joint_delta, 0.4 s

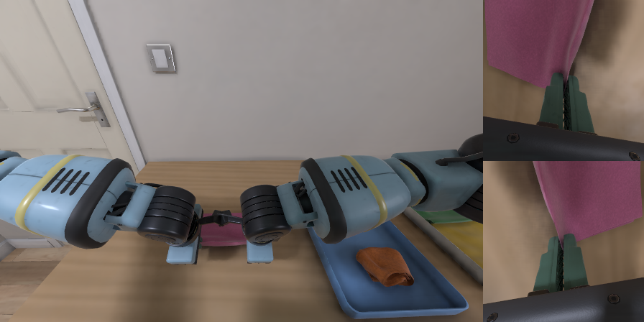R joints 137 19 -106 115 75 -76 8, 490 -34 787, 34 1 -94, 94 1 34, 4. L joints 144 31 -114 123 74 -71 6, 488 115 786, 34 1 -94, -94 -1 -34, 4. Torso joints 266. Base. Head 0 32. Camera 245 0 1188, 85 0 -53, 0 -100 0

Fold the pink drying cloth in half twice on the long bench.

R489503514478555498463498 L492501509476561500456496 B500500500
